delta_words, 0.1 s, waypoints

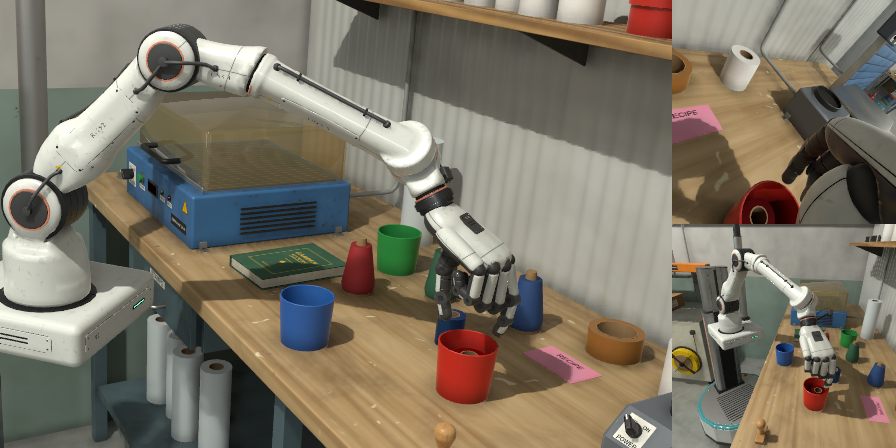R 269 585 1330, 0 100 0, 84 0 -54, 46, tips 21 20 176, 21 114 178, 9 62 103, -14 57 90, -30 56 82. Camera 715, 2 31 95, 100 -8 0

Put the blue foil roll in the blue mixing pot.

R right 1 down 7 away 119 tipaway 0 close 1t500499500i500499500m500500502r500501504l500500502
